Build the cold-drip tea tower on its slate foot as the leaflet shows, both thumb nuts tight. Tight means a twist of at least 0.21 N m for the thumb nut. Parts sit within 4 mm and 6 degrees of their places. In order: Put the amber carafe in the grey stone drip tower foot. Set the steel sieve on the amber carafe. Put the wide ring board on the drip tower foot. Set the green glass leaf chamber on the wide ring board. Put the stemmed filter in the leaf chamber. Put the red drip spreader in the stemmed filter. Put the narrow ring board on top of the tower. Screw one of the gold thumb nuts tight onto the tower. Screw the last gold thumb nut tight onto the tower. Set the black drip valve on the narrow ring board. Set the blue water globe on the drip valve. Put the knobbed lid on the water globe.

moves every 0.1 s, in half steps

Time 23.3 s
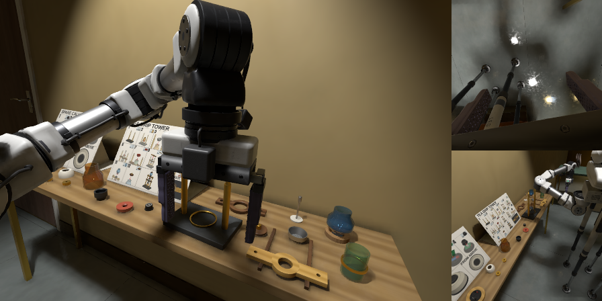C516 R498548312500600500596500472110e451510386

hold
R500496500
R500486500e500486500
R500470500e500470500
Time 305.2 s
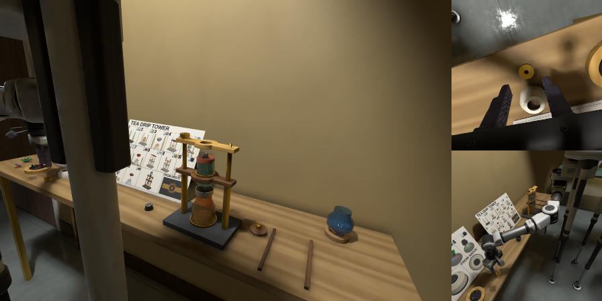C516 R313592461500600500413500550046e351518381

R500520500
R500510500
hold
R500500500
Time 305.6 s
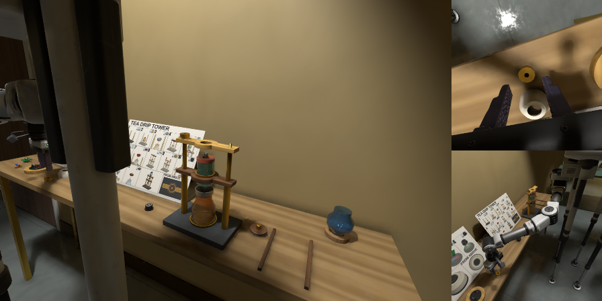C516 R313595461500600500413500550046e351520381

hold
R500500500500498500500
R500504500
R500512500500496500503
R502522500500494500500
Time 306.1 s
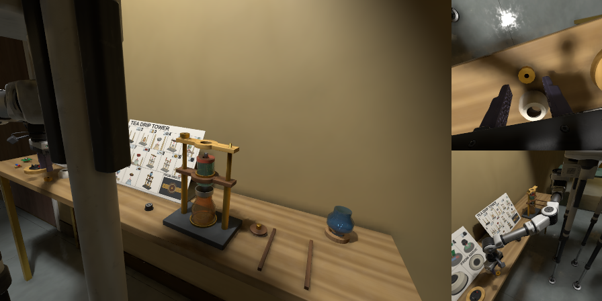C516 R313597461500600500412500548046e351520381

R502532500500492500497
R500538500500490500500
R500540500500490500500
R500534500500490500500
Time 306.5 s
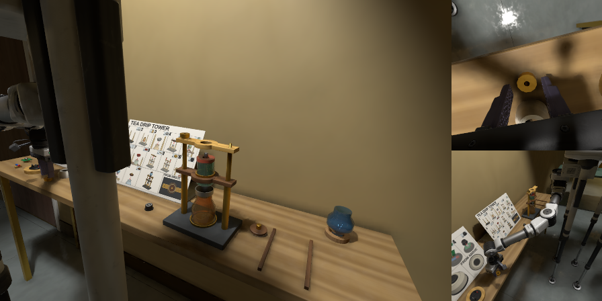C516 R313604461500600500409500542043e353524383

R500528500500492500500
R500520500500494500500
R500514500
hold
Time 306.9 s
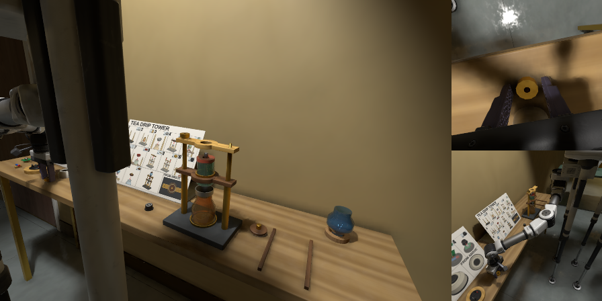C516 R313608461500600499408500538043e354527384

R500502500
hold
hold
R500500500500500500473
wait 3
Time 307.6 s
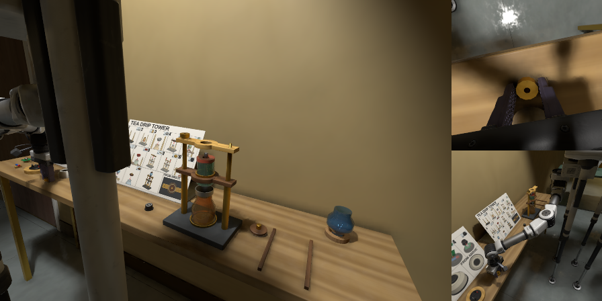C516 R313608461500600500408500538030e354527384

hold
hold
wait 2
R500492500
R500482500
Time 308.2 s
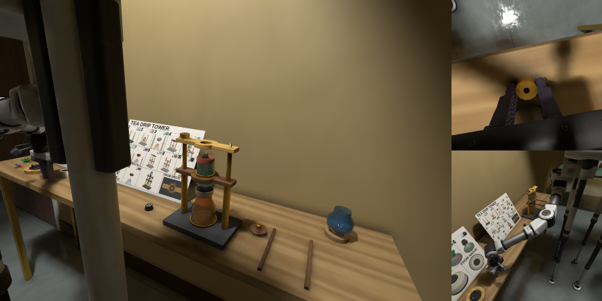C516 R313607461500600499408500538029e353526384

R500468500
R500456500
R500438500
R502424500
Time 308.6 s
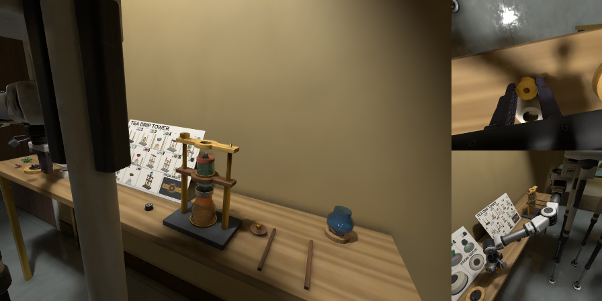C516 R313597461500600500408500538029e352522382

R512412498
R526406494500498500500
R544410487500496500500
R560422481500494500500
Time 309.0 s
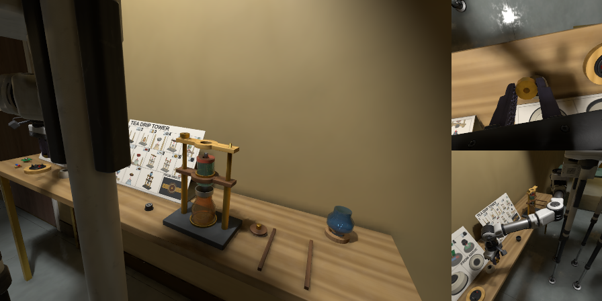C516 R319579459499600500407499537029e349511375

R574436479500490498500
R584446476500488498500
R590454474498488498500
R592458476498490498500e495478466
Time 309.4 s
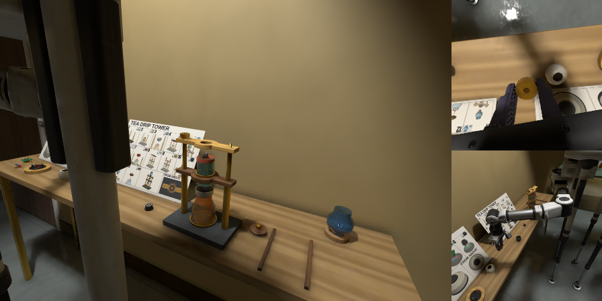C516 R337568455499600500404499529029e347504366

R594460476500490498500
R594460474500488498500
R594458474500488498500
R594460476500490500500
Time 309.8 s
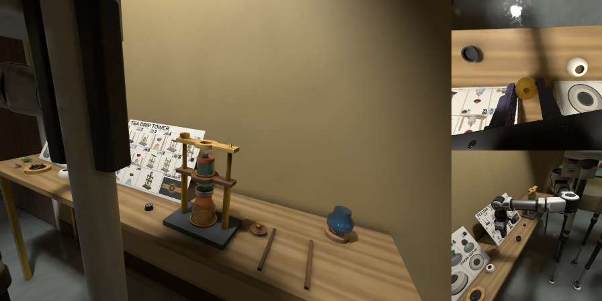C516 R356559450499600500402499522029e346499360

R594460476500490500500
R592460474498490498500
R592458474498490498500
R592458474500490498500
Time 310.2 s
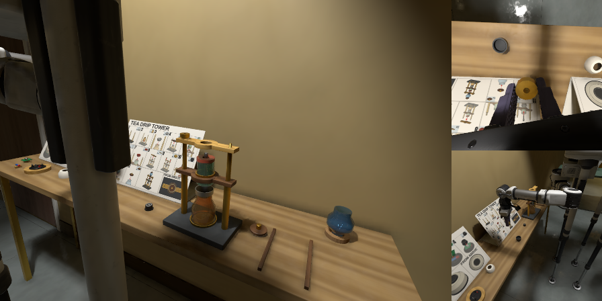C516 R375551444499600500401499515029e347492359

R594458476500490498500
R594460476500488498500
R594460476500490500500
R592458474500490500500e510472522
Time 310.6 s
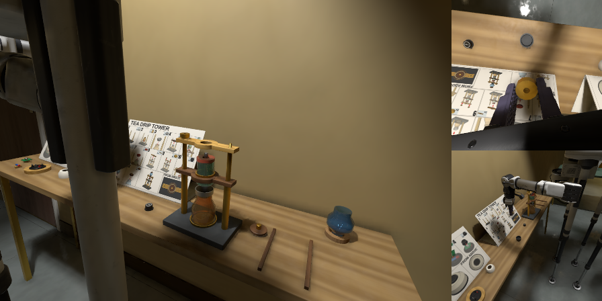C516 R394542439499600500400499508029e349485361

R590458474500490498500
R590458476498490498500
R590458476498490498500
R592460474500490500500e519476542
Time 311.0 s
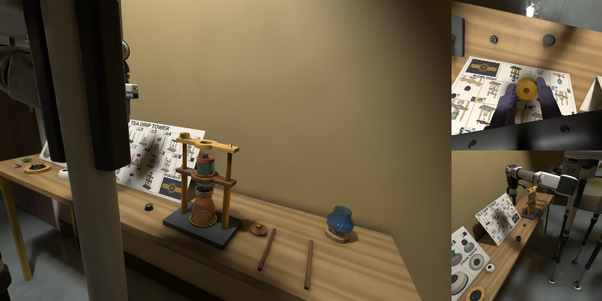C516 R412534434499600500400499500029e352478366

R592462472500488500500e515492550
R592464472500488498500e519490556
R593468470500488498500e523496564
R593472466500490500500
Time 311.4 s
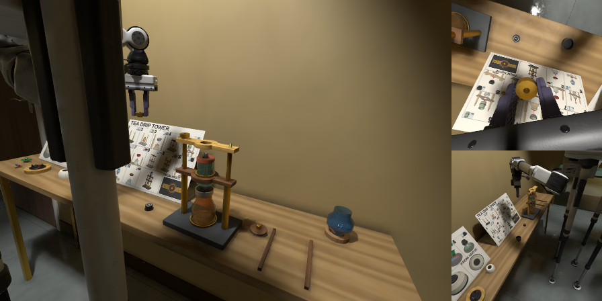C516 R432527428500600500400500492029e356476377

R593478464498490500500e533492569
R593478462498492498500e539494573
R593484458500492498500e543502579
R591488454500492500500e551492577
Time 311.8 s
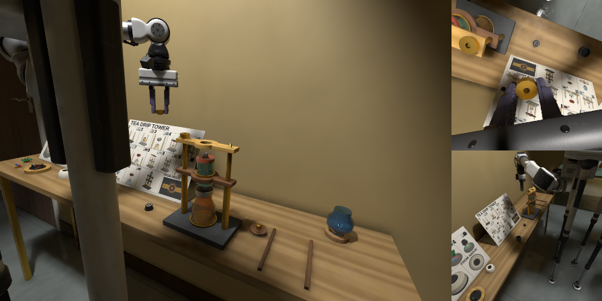C516 R451523420499600500401499485029e364474392

R591494450500492500500e559494581
R589496450500492500500e568496583
R589498448500492498500e578506585
R589500448498492498500e588510584
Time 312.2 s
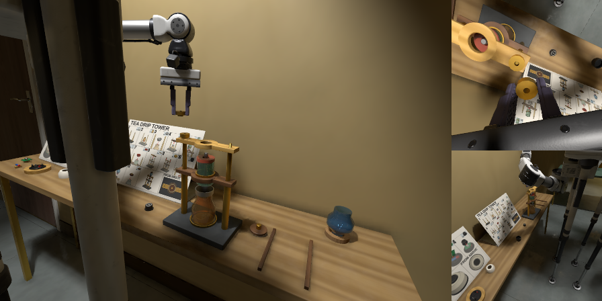C516 R470522410500600500402500480029e378473410

R589500448498492498500e597500576
R591500450500492500500e605494568
R589500448500492500500e613498560
R587500450500492500500e617510558
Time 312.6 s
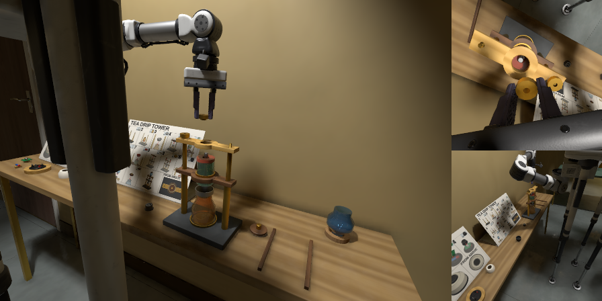C516 R488522399499600500403499474029e400473424

R581498455500492498500e607500540
R573498459500492498500e599500528
R561500465500492498500e586508522
R552504473
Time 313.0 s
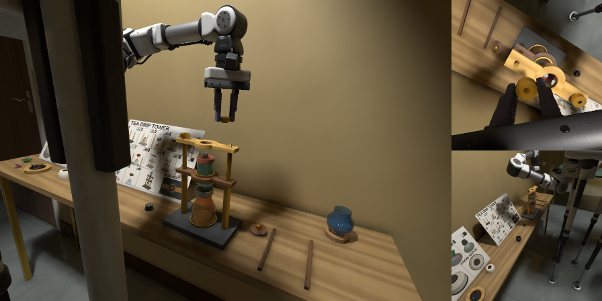C516 R503522392500600500405500469029e421473432

R534516483500498500500
R518524490500498500500
R508522496e510512506
R502516500
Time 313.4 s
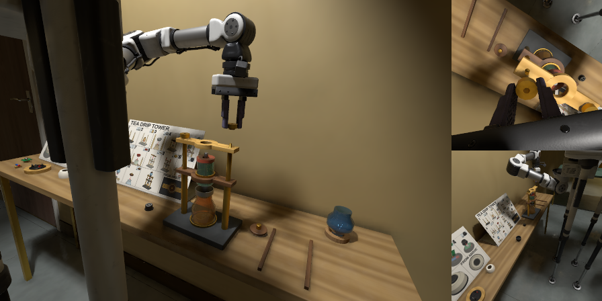C516 R506526390500600500405500468029e427474433

R500508500
hold
R500500500
hold
hold
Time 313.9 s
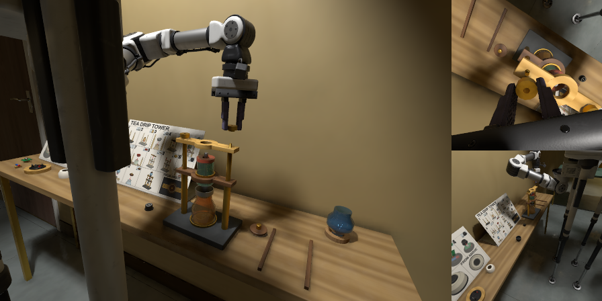C516 R506527390500600500405500468029e427475433

R500504500
R500508498
R500514498
R500518498
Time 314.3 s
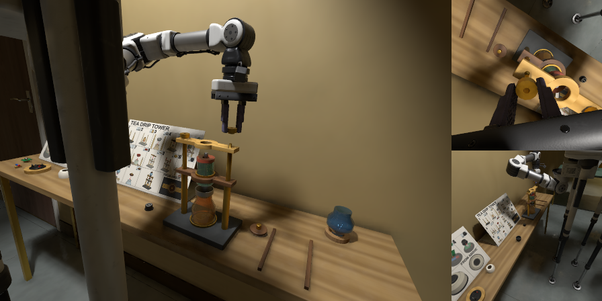C516 R506529390500600500405500468029e428475433

R500520498
R500522498
R498520498
R498516498
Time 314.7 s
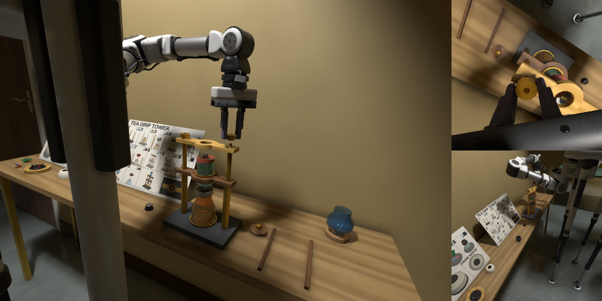C516 R506533389500600500405500468029e428477434

R500510500
R500508500
hold
hold
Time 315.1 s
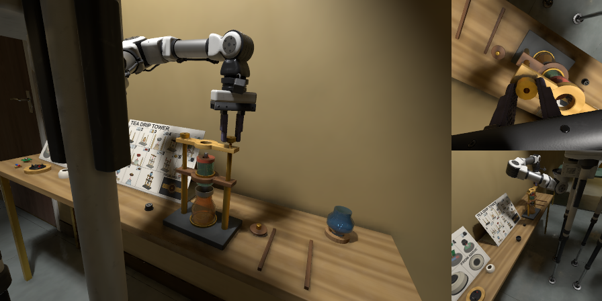C516 R506535389500600500405500468029e428477434

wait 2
R502502500
hold
R500504498
hold
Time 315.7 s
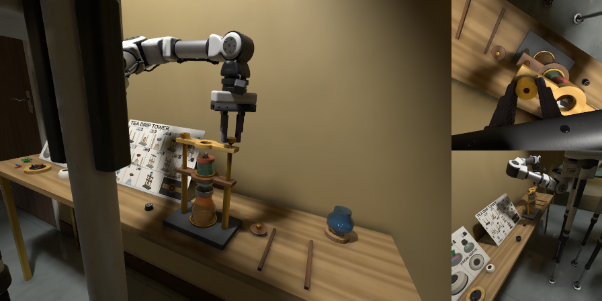C516 R506535389500600500405500468029e428477434

R500502500
R500502500
hold
R500502500
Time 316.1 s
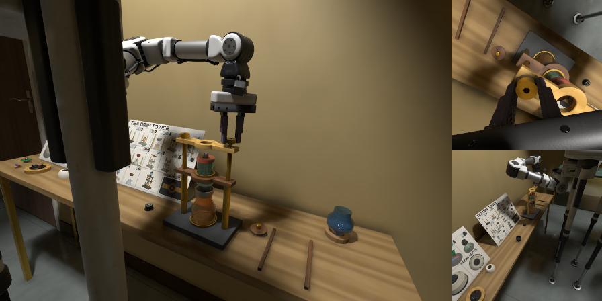C516 R506536389500600500405500468029e428477434

R500502500
R500502500
R500502500
R500502500
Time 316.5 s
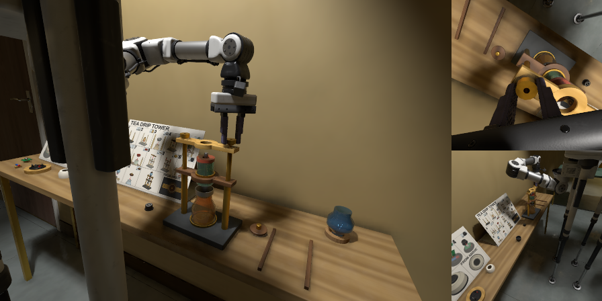C516 R506536389500600500405500468029e428478434

R500502500
R500502500
R500502500
R500500500
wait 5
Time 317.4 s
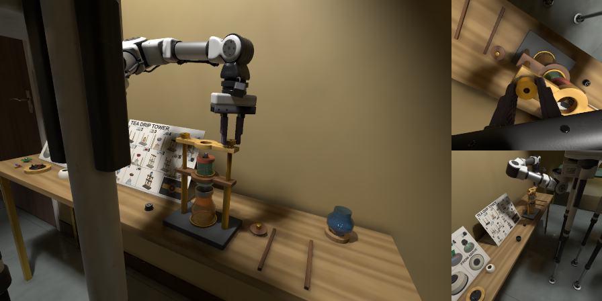C516 R506537389500600500405500468029e428478434

R500500500500504500500
R500500500500518500500
R500500500500532500500
R500500500500540500500
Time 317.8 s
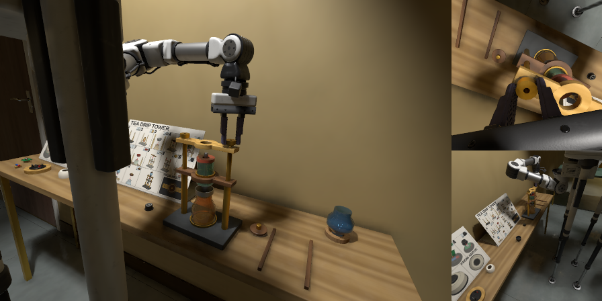C516 R506537389500600500402500483029e428479435

R500500500500540500500
R500500500500542500500
R500502500500542500500
R500502500500542500500
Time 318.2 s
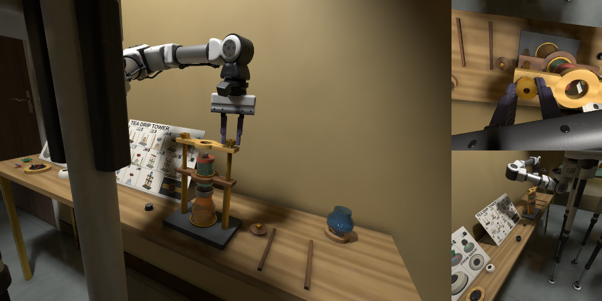C516 R506537389500600500401500512029e429483436

R500502500500540500500e508524508
R500502500500540500500
R500502500500542500500
R500502500500542500500
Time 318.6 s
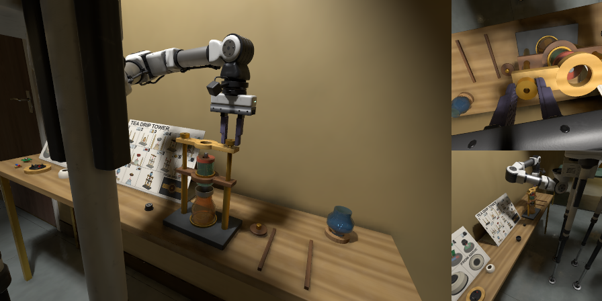C516 R506537389500600500409500541029e431487438

R500502500500540500500
R500502500500540500500
R500502500500542500500
R500502500500542500500e508524504
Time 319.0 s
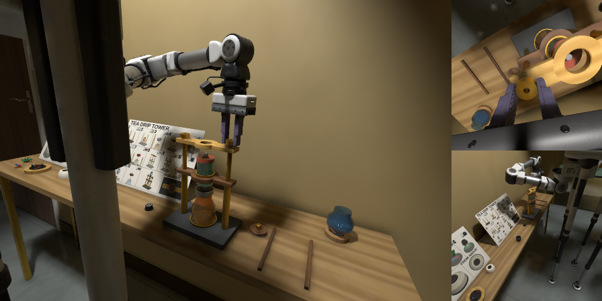C516 R506537389500600500425500566029e432490438

R500500498500542500500
R502500498500540500500
R502500498498540500500e500498500
R502500500498542500500e494482496
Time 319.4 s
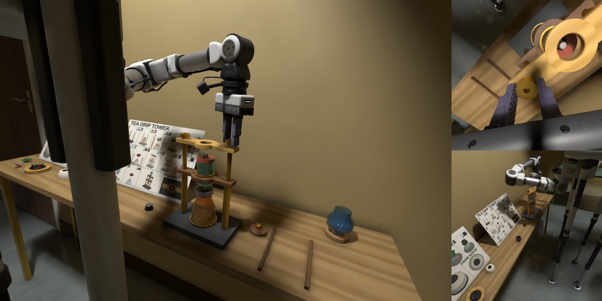C516 R506537389500600500447500585029e433493439

R500500500500542500500
R500500500500542500500
R500500498500540500500
R502500498500540500500e502504502
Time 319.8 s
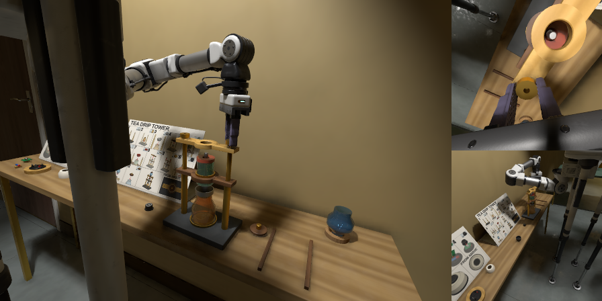C516 R506537390500600500474500596029e433493439

R502500498500542500500e494482496
R500500498500542500500
R500500498500540500500
R500500498500540500500
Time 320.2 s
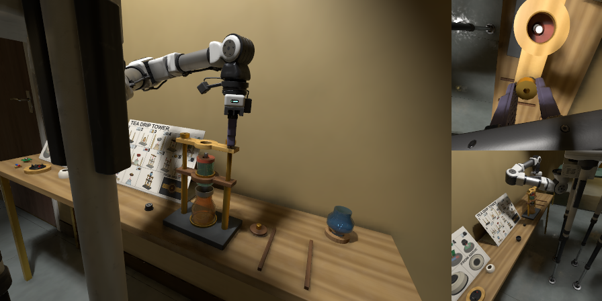C516 R506537390500600501503500600028e432492438

R502500498498542500500
R502500498498542500500e500502502
R502500498500542500500e494478496
R502500498500540500500
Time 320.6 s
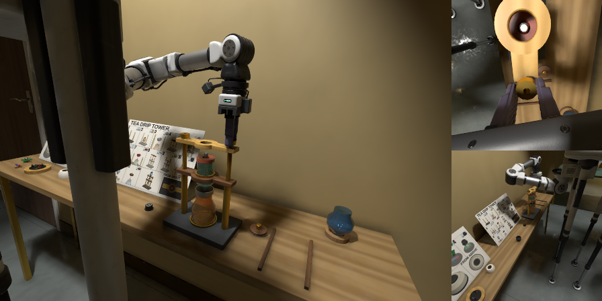C516 R507537390500600501533499594027e432491438

R502500498498540500500
R502500498498542500500
R500500498500542500500
R502500498500540500500e500500502
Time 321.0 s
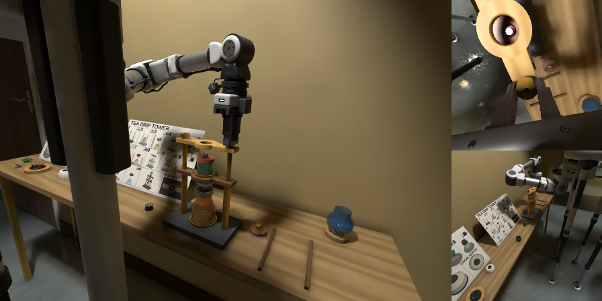C516 R507537390500600501559500581027e433493439

R502500498498540500500e492478496
R502500498498542500500
R502500498500542500500
R502500498500542500500
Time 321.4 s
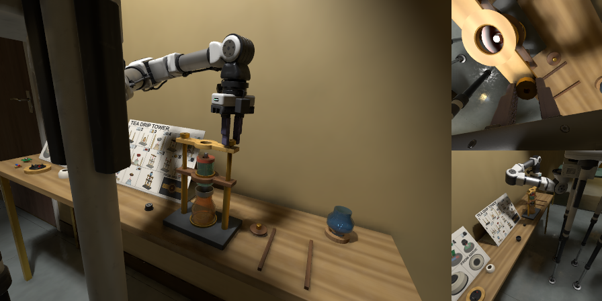C516 R507537390500600501580500560027e433492439

R502500498498540500500
R502500498498540500500e500500500
R500500498500542500500e492478496
R500500498500542500500
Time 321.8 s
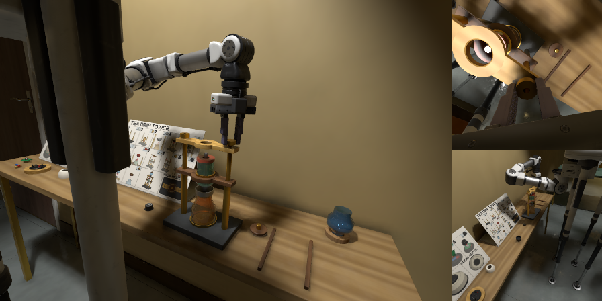C516 R507537389500600501594500534027e432492438

R500500498500542500500
R500500498498540500500
R500500498498540500500
R500500498500542500500e500498500
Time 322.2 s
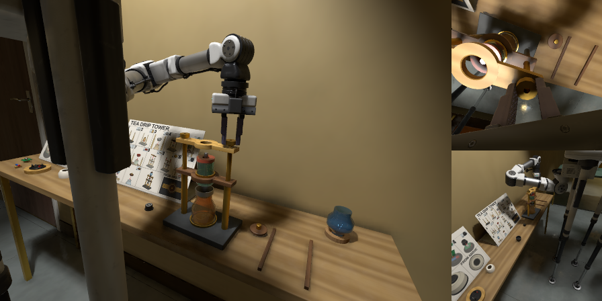C516 R507537389500600500600500506027e433494439

R500500498500542500500e494474496
R500500498500540500500
R500500498500540500500
R500498498500542500500
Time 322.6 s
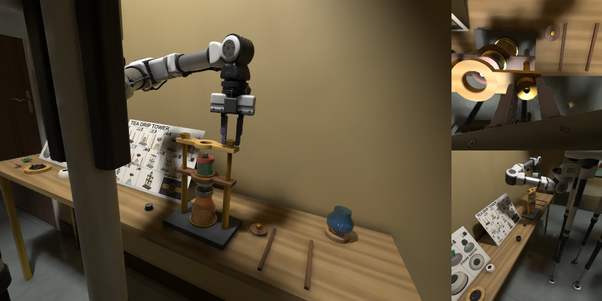C516 R507537389500600500597500476027e432492439

R500498498500542500500
R500498498498542500500e500502500
R500498498500540500500e492478494
R500498498500540500500
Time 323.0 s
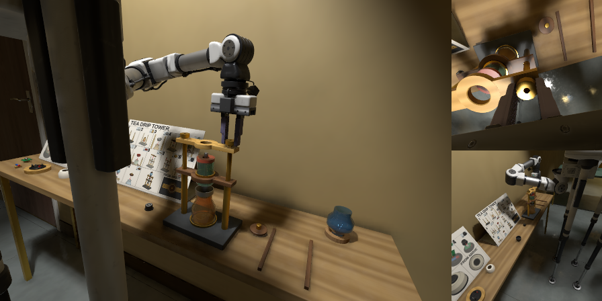C516 R507537389500600500586500449027e432492439

R500498498500542500500e500502500
R500500498500542500500
R500500498500542500500
R500500498498540500500e502506502
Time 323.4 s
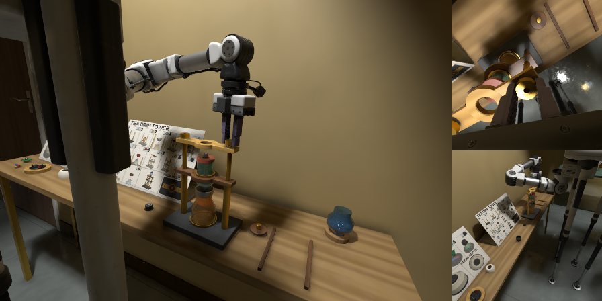C516 R507537389500600500567500426027e433493439

R500500498500538500500e494480496
R500500498500524500500
hold
hold
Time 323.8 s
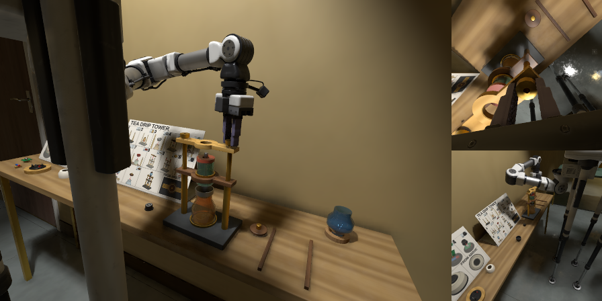C516 R507537389500600500556500417027e432491438

R500500500500500500515
R500500500500500500509
hold
hold
hold
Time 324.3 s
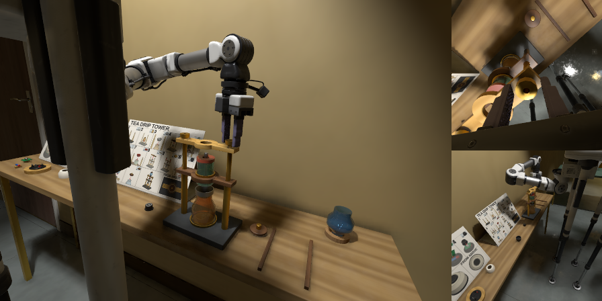C516 R507537389500600500555500417036e432491438

hold
hold
hold
R500500500500500500493
hold
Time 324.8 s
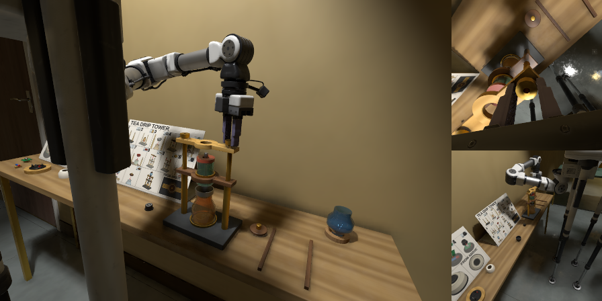C516 R507537389500600500555500417029e432491438

R500500500500500500493
hold
hold
hold
R500500500500500500493
R500500500500500500504
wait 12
R500500500500508500500
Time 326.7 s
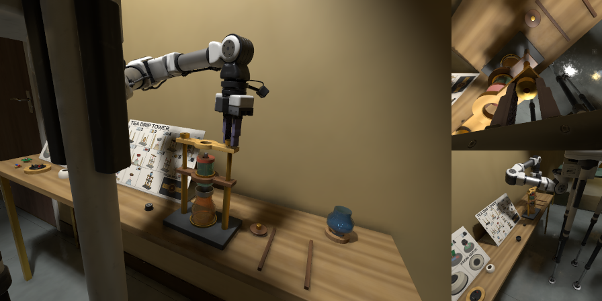C516 R507537389500600500555500417028e432491438

R500500500500520500500
R500500500500528500500
R500500500500532500500
R500500500500532500500
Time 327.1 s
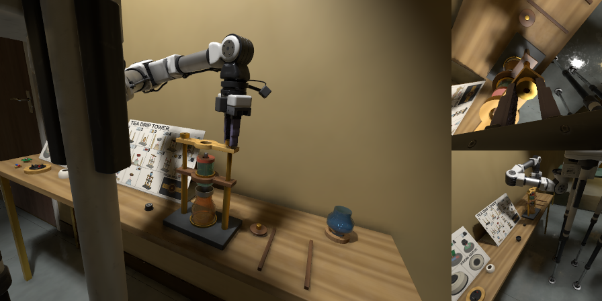C516 R507537389500600500537500407028e433493439

R500500500500532500500
R500500500500532500500
R500500500500534500500
R500500500500534500500
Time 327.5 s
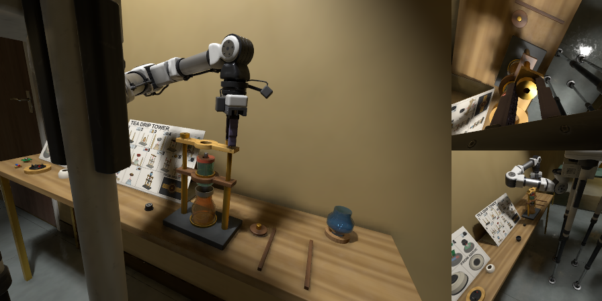C516 R507537389500600500515500401028e433496439

R500500500500532500500
R500500500500532500500
R500500500500532500500
R500500500500532500500
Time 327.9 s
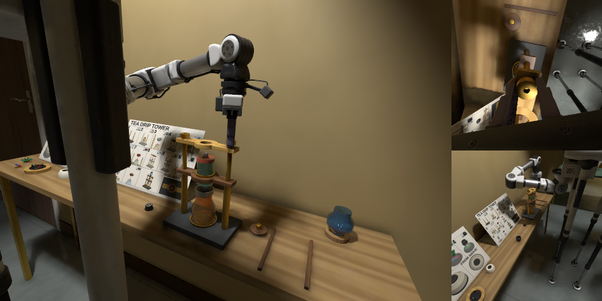C516 R507537389500600500492500400028e434499440

R500500500500532500500
R500500500500532500500
R500500500500526500500
hold
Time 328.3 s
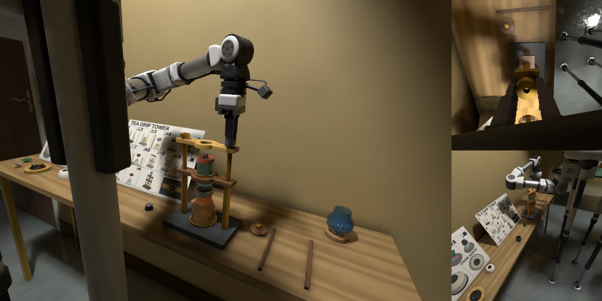C516 R507537389500600500472500404028e435502440

hold
hold
R500500500500500500515
hold
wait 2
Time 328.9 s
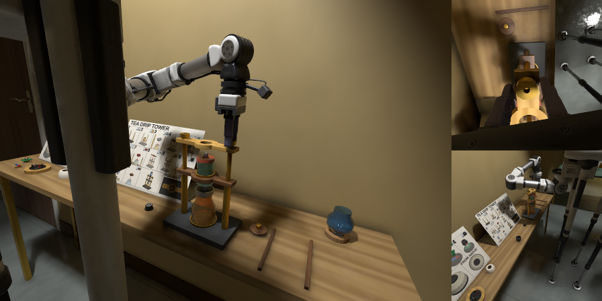C516 R507537389500600500472500404043e435502440

hold
hold
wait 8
R500500500500486500500
R500500500500462500500
